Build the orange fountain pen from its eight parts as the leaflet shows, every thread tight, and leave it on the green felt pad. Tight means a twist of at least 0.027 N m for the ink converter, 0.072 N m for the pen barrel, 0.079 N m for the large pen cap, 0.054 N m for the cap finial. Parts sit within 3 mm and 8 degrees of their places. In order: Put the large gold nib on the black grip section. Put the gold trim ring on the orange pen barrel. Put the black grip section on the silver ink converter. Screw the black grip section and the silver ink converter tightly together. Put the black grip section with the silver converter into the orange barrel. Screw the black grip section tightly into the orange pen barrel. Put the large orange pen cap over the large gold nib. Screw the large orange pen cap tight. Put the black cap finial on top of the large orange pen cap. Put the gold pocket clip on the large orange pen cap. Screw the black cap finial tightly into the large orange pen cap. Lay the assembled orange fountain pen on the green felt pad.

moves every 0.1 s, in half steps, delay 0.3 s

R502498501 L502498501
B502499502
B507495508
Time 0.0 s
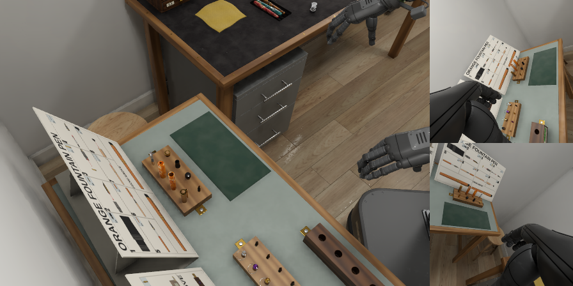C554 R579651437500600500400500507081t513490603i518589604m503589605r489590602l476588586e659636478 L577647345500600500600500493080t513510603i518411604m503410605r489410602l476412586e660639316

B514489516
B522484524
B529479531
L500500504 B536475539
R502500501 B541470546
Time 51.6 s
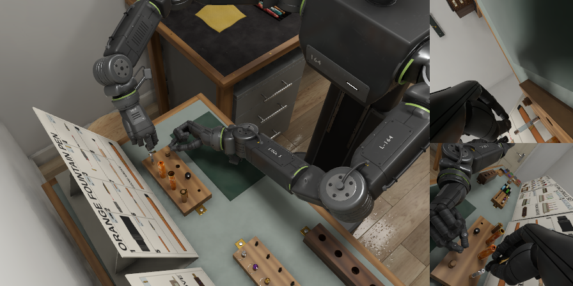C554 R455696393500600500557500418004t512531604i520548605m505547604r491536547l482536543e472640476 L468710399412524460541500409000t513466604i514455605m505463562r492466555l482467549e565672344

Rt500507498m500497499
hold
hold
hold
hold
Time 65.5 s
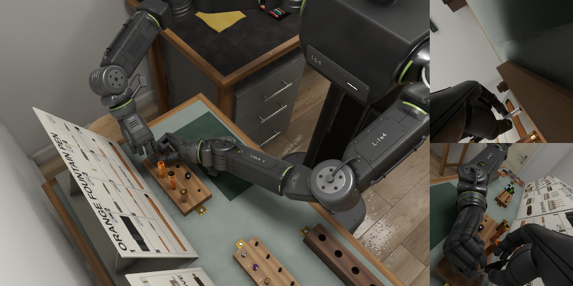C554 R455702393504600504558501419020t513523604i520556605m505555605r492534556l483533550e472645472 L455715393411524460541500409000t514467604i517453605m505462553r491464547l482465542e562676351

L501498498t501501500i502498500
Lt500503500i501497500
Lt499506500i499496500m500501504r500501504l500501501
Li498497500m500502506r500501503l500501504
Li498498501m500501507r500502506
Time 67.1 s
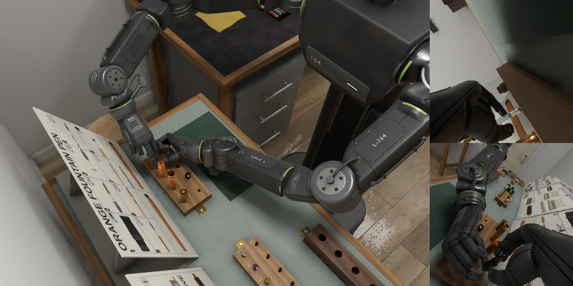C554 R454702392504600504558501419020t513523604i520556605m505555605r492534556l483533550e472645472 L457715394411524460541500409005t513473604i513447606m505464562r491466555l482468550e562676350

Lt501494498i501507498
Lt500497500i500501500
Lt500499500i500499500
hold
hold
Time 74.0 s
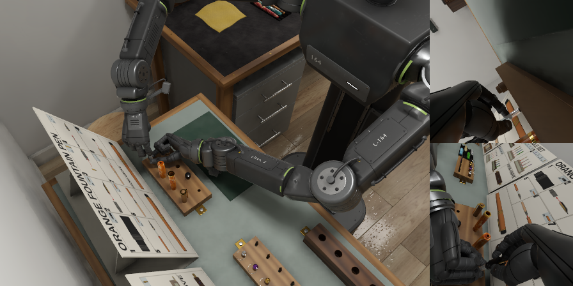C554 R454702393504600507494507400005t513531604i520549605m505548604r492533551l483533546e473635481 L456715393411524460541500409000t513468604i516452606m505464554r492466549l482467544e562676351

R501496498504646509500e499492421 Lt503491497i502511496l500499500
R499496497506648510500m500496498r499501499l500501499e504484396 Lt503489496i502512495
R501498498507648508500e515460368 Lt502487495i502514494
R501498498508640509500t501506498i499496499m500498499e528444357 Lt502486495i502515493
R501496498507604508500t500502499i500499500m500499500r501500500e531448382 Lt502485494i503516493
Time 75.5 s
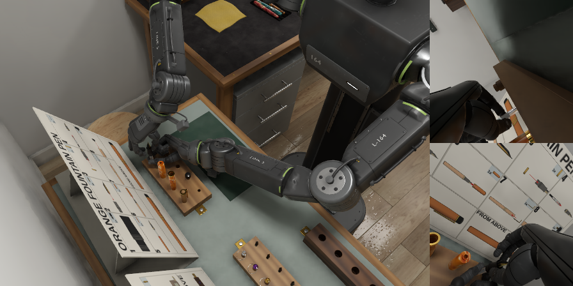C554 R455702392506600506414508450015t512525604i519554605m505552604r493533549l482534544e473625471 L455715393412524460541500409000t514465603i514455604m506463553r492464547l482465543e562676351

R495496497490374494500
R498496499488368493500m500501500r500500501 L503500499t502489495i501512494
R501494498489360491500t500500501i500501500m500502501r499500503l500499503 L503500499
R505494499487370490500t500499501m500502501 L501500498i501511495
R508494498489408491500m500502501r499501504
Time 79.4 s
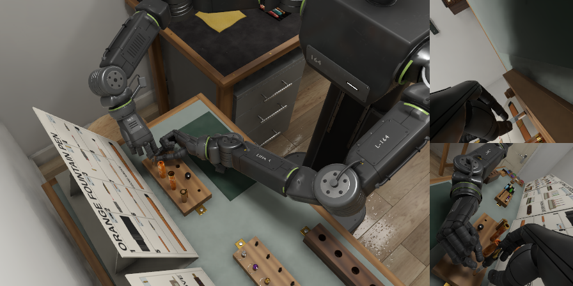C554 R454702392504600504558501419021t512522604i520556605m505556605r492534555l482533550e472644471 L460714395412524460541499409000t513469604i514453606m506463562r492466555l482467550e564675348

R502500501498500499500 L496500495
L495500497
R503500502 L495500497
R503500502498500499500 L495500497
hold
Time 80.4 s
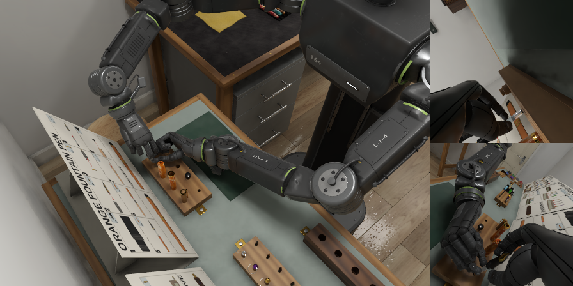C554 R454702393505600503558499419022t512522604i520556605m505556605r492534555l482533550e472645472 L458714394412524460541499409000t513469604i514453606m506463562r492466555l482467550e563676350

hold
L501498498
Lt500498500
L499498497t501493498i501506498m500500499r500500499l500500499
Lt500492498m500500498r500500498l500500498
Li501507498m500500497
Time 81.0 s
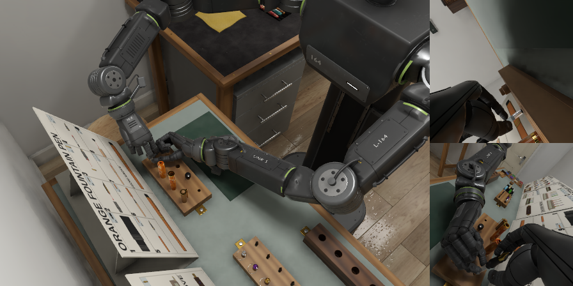C554 R454702393505600503558499419022t512522604i520556605m505556605r492534555l482533550e472645472 L457714394412524460541499409000t513469604i514453605m506463562r492466555l482467550e563676350

Lr500500498l501500498
Lt500495498m500500497r500499498l501499498
hold
Li501505498m500500497r500500498l500500498
Lt500497499i500503499r500499498l500500498
Rt500502500i500498500m500497500 Lt500498499i500502499
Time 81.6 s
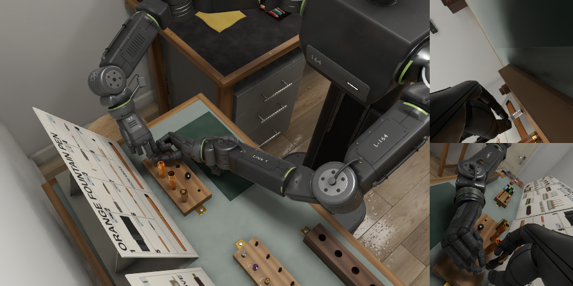C554 R454702393505600503558499419022t512522604i520556605m505556605r492534555l482533550e472645472 L457714394412524460541499409000t513466604i514454605m506463558r492466552l483467547e563676350

R506498497503500502500t500504500i500496500m500495500 Lt500497499i500504499l500499500
R507496495505502503500t500504500m500495500 L499500497t501496499
R507496495505504503500t500504500i500496500m500495500 Lt500494498i501506498
Rt500503500i500496500m500496500 L501498498l500500499
R503498499502504501500t500503500i500496500m500497500 Lm500500499r500500499
R502498501500512500500t500504500i500496500 L499498497t501495498i501504498
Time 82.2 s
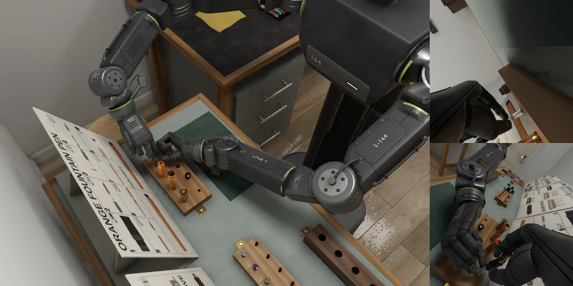C554 R454702393505600504558501418014t512526604i520553605m505552605r492534555l482533550e472645471 L457715394412524460541499409000t513467604i514454605m506463556r492465550l482466545e563676350

R502500501502548504500t500501500i501500500m500499499e499478534
R502498501504588505500t501505498i500499499m500497498r500500499l500500499 Li501505498
R502498501505618507500t501509496i499497498m500495497r500500497l500500498
R504498500503630506500t501510496i499496498m500495498 Lm500500501r500500501l500500501
R505496499501630507500t501509497i499495498l500500498 Lm500500502
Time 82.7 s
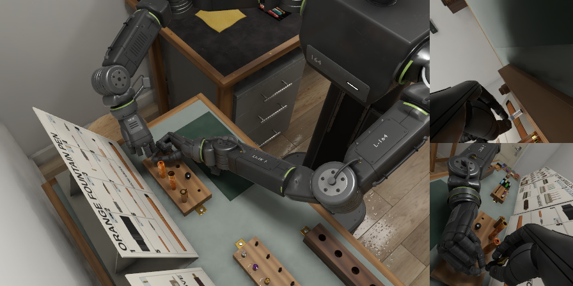C554 R454702392504600506546503411008t513528605i520549605m505548605r492534555l482533550e472644473 L457714394412524460541500409000t513466604i514454604m506463555r492465549l482466544e563676350

R508496498501628505500r500500498l501500498 Lr500500502l500500502
R506496497501630507500i499496499r500500498 Lm500500502
R505496496502636508500m499495498r500500498l500500498
R502496497503644511500r500500498l500500498
R500496496505648512500e500496410
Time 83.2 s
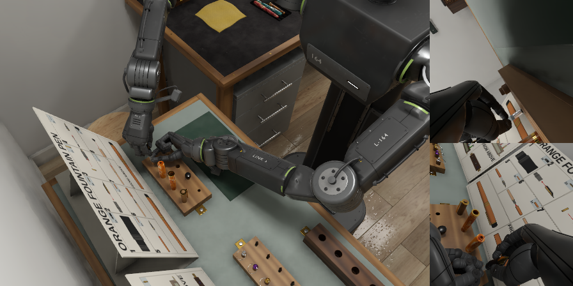C554 R455702393505600507464508407005t513530603i520548604m505548605r492534552l482533547e473632481 L457714394412524460541499409000t513466604i514454604m506463557r492465551l482466546e563676350

R502498497506648510500t500507498i499495498r500501498l500501498e509480383
R502498497507648511500e523452359 L499500497
R501496498507626511500t500504499i500498499m500498499r500500499e532444364 Lr500501501
R500496500507588508500t501500500i500501500m500501500r500499501l500499501e529452397
R500496500504524505500t501500500i500502500l500499501
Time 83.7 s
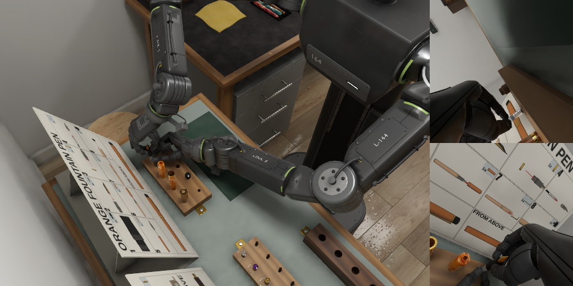C554 R455702392507600504403508476005t513530603i520548604m504547605r492534549l482534544e473630470 L457714394412524460541499409000t513466604i514454604m506463558r492465551l482466546e563676350

R499496502500454500500t501499499i500502500m500502500e502476522
R502498501498400496500t501498500i500503501m500502500e484500581
R503498502494368494500t500498500i500503501m500503500e475536621
R503498502494354494500t500497500i500503500m500503500 L501498498
R501498503492350493500t500499500
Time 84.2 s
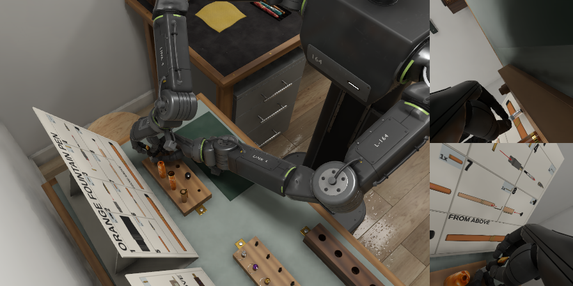C554 R454702392505600505400505506009t513528603i520550604m504549605r492533550l482533544e476621455 L457715394412524460541500409000t513466604i514455604m506463558r492466552l482466547e563676351

R501496503492352493500 L499500497
R502496501491362495500t500499500i500501500m500503500r500500502l500500501
R498494499491370495500l500500503e498544540
R497496498490372494500 L500498496
R497496498490368494500t500499501m501499501r500501505l501500504
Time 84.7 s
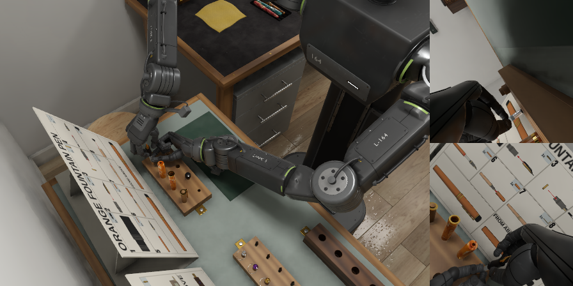C554 R455702393506600508438510422014t513526603i520554605m504552605r492533550l482533545e473626475 L457715394412524460541499409000t513466604i514455604m506463558r492466552l482466547e563676350

R499496497489362491500t500502501i500497501m501496501
R502496497487358490500t500503501m501496500
R506496497489388491500t500504500i500496500m500494499l500500501
Rt500505500i500495500m500496500
R505498499496472495500t500503499i500497499m500498499r500500499
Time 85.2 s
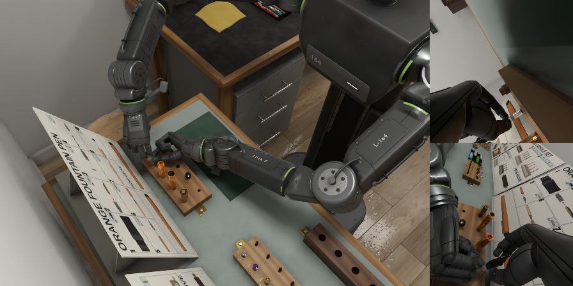C554 R454702393503600508521507402015t513526604i520553605m505553606r492534555l482533549e472637479 L457714394412524460541499409000t513466603i514455604m506463558r492466552l482466547e563676350

R503498499498498499500t501508498i499496499m500497499r500500498l500500498 L501498498
R503498499502538501500m500497498e499486522
R503498499504580505500i499497499m500496499r500500497
R502498501506614506500t500507498i500496499l501500498
R503498499505630507500t500509497m499496498r500500498e504432546
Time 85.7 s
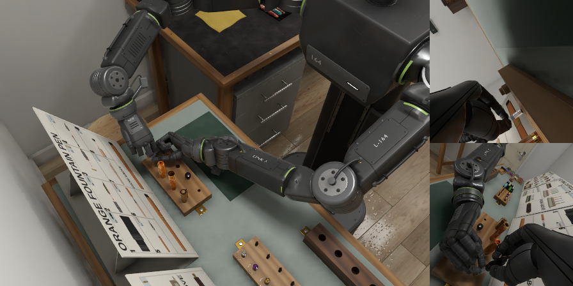C554 R454702392504600505555502417007t513529604i520548605m505549605r492534555l482533549e472644472 L457714394412524460541499409000t513466603i514455604m506463558r492466552l482466547e563676350

R504498500503630506500t500510497i499495499m499495498r500500498l501500498 L499500497
R508498498501626505500t501511496i499495498r500500498l500500498e503458511 Lt500496499
R505498499501626505500r500500498e501486498
R504498498501632507500r500500498l500500498
R499498497501640510500m500494497r500500498
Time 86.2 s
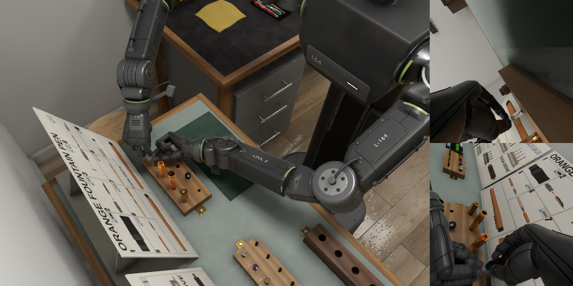C554 R454702393503600508484508402005t513530604i520548605m505547605r492534551l483533546e473634480 L457715394412524460541499409000t513465603i514455604m506463558r492466552l482466547e563676350

R500496496503646511500e498496418
R500498496506650510500e504476387 L500498496
R502498497506650510500t501509497r499501499l500501499e517450360
R501498498507638511500t501506498i499497499m500496498r500501499e529438356
R501496498507600508500t500502500i500499500m500499500r501500500l500500501e530446386 Lr500500499
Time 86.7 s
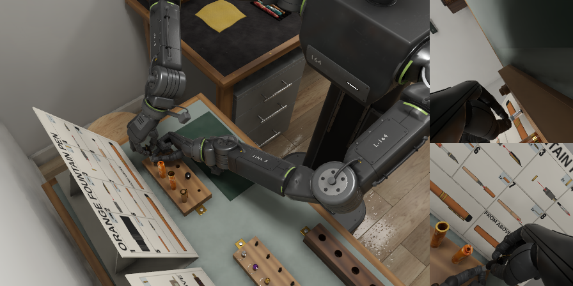C554 R455702393506600505413508451004t513531604i520548605m505548605r492534549l483533544e473632476 L457715394412524460541499409000t513465604i514455604m506463558r492466552l482466547e563676350

R500496500506546506500t500499500i500501500m500501500r500499501l500499501
R500496500502474501500i500502500m500502500e505474503
R502498501498414496500t501499499i500503500m500503500
R503498502494376494500t501499499i500504500m500503500e480516608 Li501505498
R503498502495358493500t501496500i500505500m500505500r500500501l500500501e477544630
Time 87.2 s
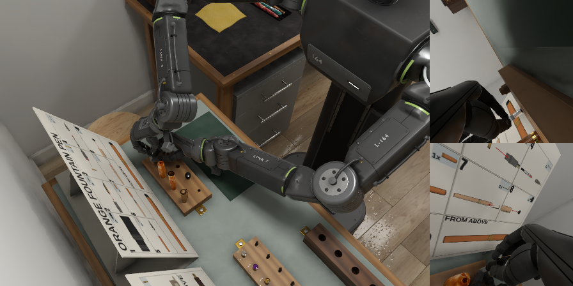C554 R455702392505600504402504518007t512529604i520548605m505548605r492534549l482533544e476623454 L457714394412524460541500409000t514465603i514455604m506463558r492466551l482466546e563676350

R503498502492352493500t500495500i500504500m500505500r500500502l500500503
R501498503492350493500t500496501r500501504
R501498503492358493500i500502501
R500496500491364495500m501501500r500499503l500500501
R497496498490370494500r500500502l500500501e497560526
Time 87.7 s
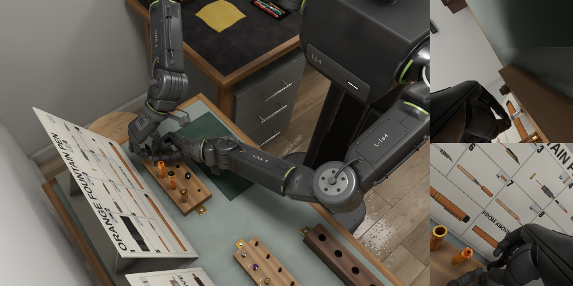C554 R455702392506600507420509440017t513524604i520554605m505555605r492533550l482533546e473625471 L457714394412524460541499409000t514465603i514455604m506463558r492466551l482466546e563676350

R497496498488368493500r500500502l500500501
R497496498489362491500l500500502
R501494498487356490500r500500501 L499498497
R505494496487378490500
R507496495489420491500
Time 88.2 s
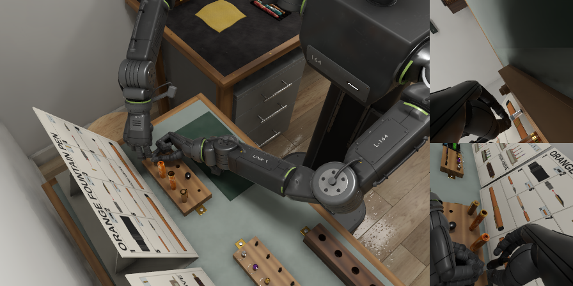C554 R454702393503600509498509400020t513523605i520556606m506556605r492534554l482533548e473633480 L457715394412524460541500409000t513465603i514456604m506463558r492466551l482466546e563676350

hold
L501498498
hold
hold
Rt500501500i500498499
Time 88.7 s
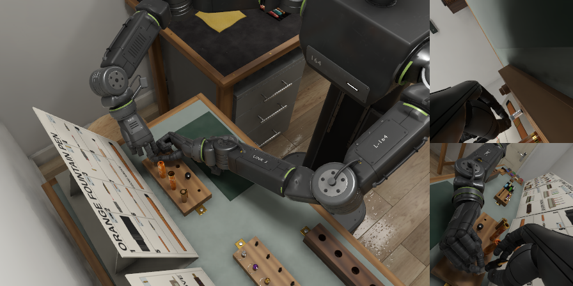C554 R455702392504600504558501418020t513523605i520556606m506556605r492534555l482533549e472644471 L457714394412524460541500409000t514465603i514455604m506463558r492466551l482466546e563676350

R503498499502502501500t500505500i500493499m500496500
hold
R502498501502504501500t500505500m500496500
Rt500505500i499497500m500496500
R503500499500504500500t500499500m500496501 Li500504499
R503500499500512500500t500503499i499500500m499500500
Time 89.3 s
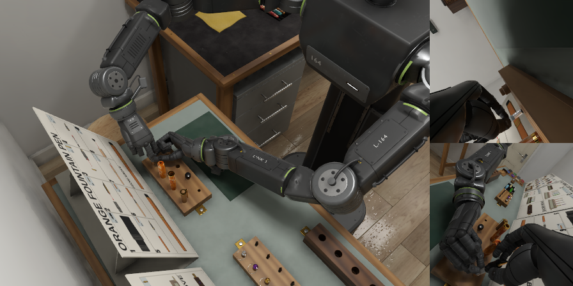C554 R455702392504600505558502418013t513526605i520550605m506553605r492534555l482533549e472644471 L457714394412524460541499409000t514465603i514456604m506463558r492466551l482466546e563676350

R503500499502548504500t500507497i499498499m499499499r500500499l501500499e498480531
R503500499504588505500t500506498i500499499m500501499r500500497l501500498
R502498501505618507500i500497499m500499499
R504498500503630506500t501505499i500496499m500498499l500500498e504430546
R505496499501630505500t501506498i499495499r500500498l500500498e505432524
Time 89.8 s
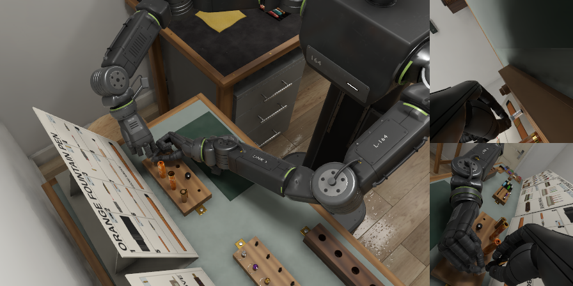C554 R454702392504600505551502414008t513529604i519549605m505550605r492534555l482533549e472644473 L457714394412524460541499409000t514465603i514456604m506463558r492466551l482466546e563676350

R506496497501626505500t501508498m500498499r500500498e502454504 Lm500500499l500500499
R506498497501628505500t502509497i499495498m500497499r500500498l500500498 L500500496r500499499
R502496497502634508500t502510497i499494498r500500498
R499496497503642511500t503509497m500496498r500500498l500501498e499492437
R499496497503646511500r500501498e501488409 Lm500500499
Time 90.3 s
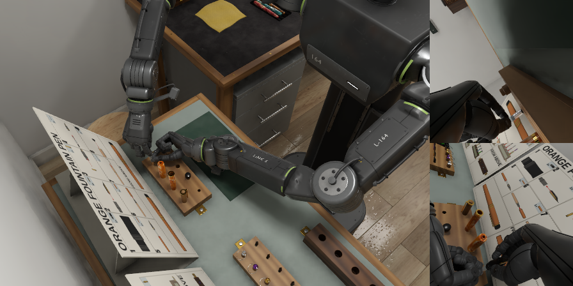C554 R455702393504600507473508404006t512530604i520548605m505549604r492534551l482533546e473632481 L457714394412524460541500409000t514465603i514456604m506463558r492466551l482466546e563676350

R499496497505648512500m500495498e508474385
R502498497506648510500e522452361 Lr499500499
R501496498508630509500t501505499i499497499m500498500e531444361 Ll500500499
R501496498507592508500t500501500i499500500m500501500r500499500e531452393
R500496500504532505500t500499500i500501500
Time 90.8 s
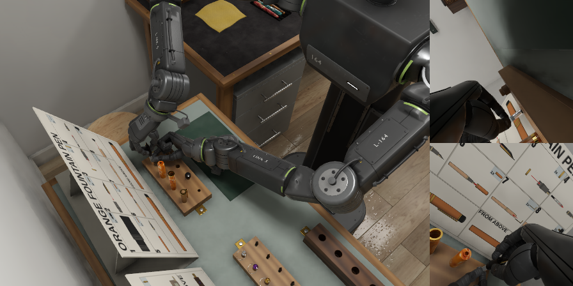C554 R455702393506600505407508464005t512531604i520548605m505549604r492534549l482534544e473629470 L457715394412524460541499409000t513464603i514456604m506463556r492465550l482466546e563676350

R500498500500462500500i500502500m500502500e503478515
R502498501498406496500t501499500i501503500m500503500e483506578
R503498502495370493500t501498500i500503500m500503500e473538620
R503498502495356493500t501497499i500504500m500503500
R502498504492350493500m500501500r500500501l500500501
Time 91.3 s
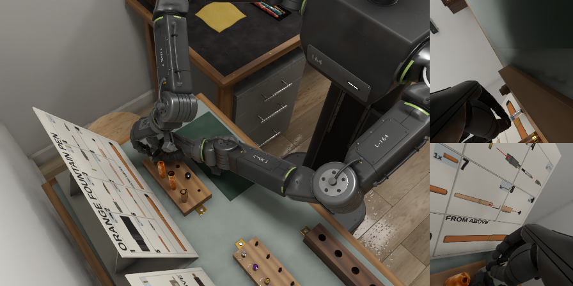C554 R455702392505600505401504513008t511529604i520549605m505550604r492533549l482534544e477621454 L457714394412524460541500409000t513464603i514456604m506463556r491465549l482466545e563676350

R501498503491352495500t500497500i500504500m500502500r500500503l500500502
R502496501491362495500m500502501l500499503
R498496499491370495500t500498501r499501504l500500502e498542540 Li501504498m500500499
R498494496490374494500l500500501e495572525
R498496496490372494500r500500503l500499504
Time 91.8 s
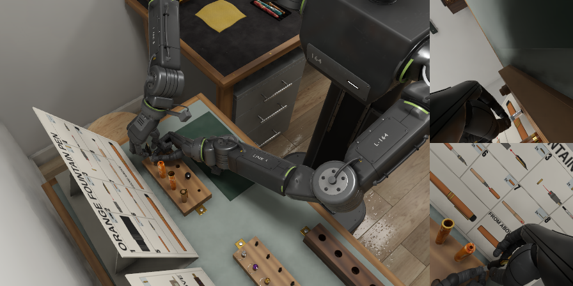C554 R455703393506600507430509430015t512526603i520554605m505553604r492533550l482534545e473626475 L457714394412524460541499409000t513464603i514456604m506463556r491465549l482466545e563676350

R498496499489366491500t500504500i500496500m500495500r500500503 Lt500498500
R500496500488360489500t500505500 Lm499500501
R504496498490382490500i500496500m500495500 Lr500500501l501500501
R506496497491424492500t500504500i500496500m500496500 Lm500500502
Rt500501500i500499500m501500500
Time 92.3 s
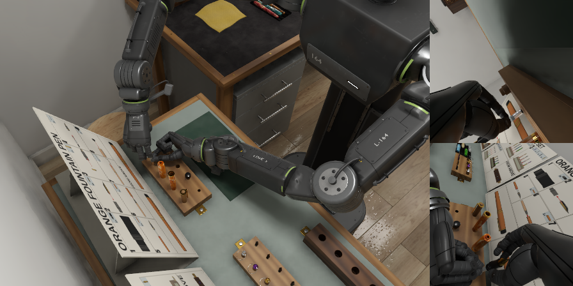C554 R454702393503600508509508401018t512524604i520555605m505554605r492534555l482532549e472637479 L457714394412524460541499409000t514464603i514456604m506463555r491465549l482466545e563676350

R504498500498492499500t501505499i499499500m500498499r500500499l501501499 L501498498
R503500499502528501500t501509497i499497499m500497498r500500497l501500498
R503500499504574505500t501506498i499499499m500498499 Lm500500499
R503500499506608506500t500504499i500498500m500497500l500500498e498458564 Lt499497499
R503498499505626507500t500504499i500498500m500497500r500500498l500500498 Li500504499r500500499l500500499
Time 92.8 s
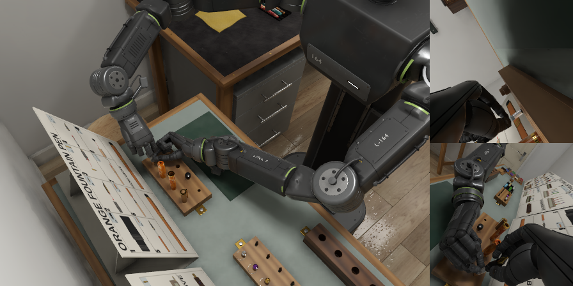C554 R455702392504600505556502417009t512528605i520550605m506549605r492534556l482533550e472644471 L457714394412524460541499409000t514464604i514456604m506463557r491465550l482466546e563676350

R504498500503628506500t500506498i500497499m499496499r500500498 Lm500500499
R505498499501626505500t501508498i499497499r500500498l501500498e503450515 Lt500497499
R505498499501628505500t501509497i499497499m500496498r500500498 Lt500498499m500500499
R504496498501634507500t501509497i499496499r500500498l501501498 Lt500499500i500502500
R502496497501640510500t501509497i499495498m500495497r500500498 Lt499500500i500501500m500500501l500500501
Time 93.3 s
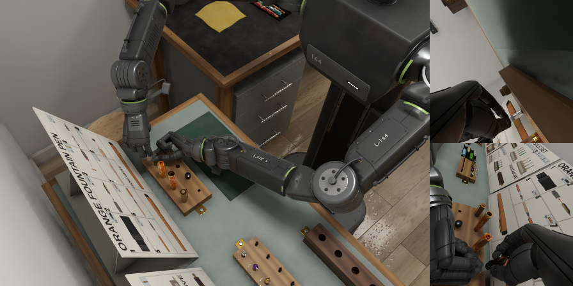C554 R454702393503600508497508400006t512530604i520549605m505548605r492534552l482533547e473637481 L458714394412524460541499409000t513464604i514457604m506463556r491465550l482466545e563676350

R502496497503646511500i499494498m500494497r500500498l500500498e498494423 Li500499500r500500501
R502498497505648512500r500501498l500500499e503482394 Lt500501500i500499500m500500503r500500502l500501502
R502498497506648510500e515456368 Li500498501r500501502
R501498498507642511500t501506498i499496499m500496498e529438353 Lm500500502r500501502l501501502
R501496498507608508500t500502500i500499500m500499500r500499500e533444378 Lt499501500m500500502r500500502
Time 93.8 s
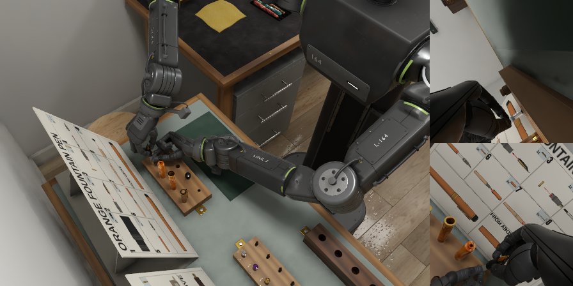C554 R455702393506600506420508440005t512531604i520549605m505549605r492534549l483533544e473632476 L458714394412524460541499409000t513465604i514456604m506463556r491465550l482466545e563676350

R500496500505562507500t501500500i500501500m500501500r500499501 Lr500500502
R500496500502488501500t500499500i500502500m500502500e508472491 Ll500500501
R501498503499426497500t501499500i500503500m500503500 Lm500500501
R501498503497380494500t501498499i500503500m500503500e479512601 Lt500501501l500500501
R503500502495360493500t501497499i500504500m500504500e476544627 Lr500500501
